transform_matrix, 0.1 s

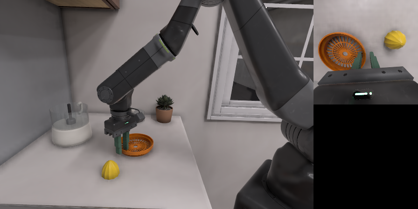R 521 270 32, 0 0 -100, -26 97 0, 24. Camera 58 527 370, 71 -64 -31, -66 -75 3
matrix: -0.965 -0.262 -0.001 0.521 -0.262 0.965 0.000 0.270 0.001 0.000 -1.000 0.032; gripper: 0.024

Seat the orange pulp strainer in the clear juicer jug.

matrix: -0.965 -0.262 -0.002 0.521 -0.262 0.965 -0.001 0.269 0.002 0.000 -1.000 0.030; gripper: 0.000
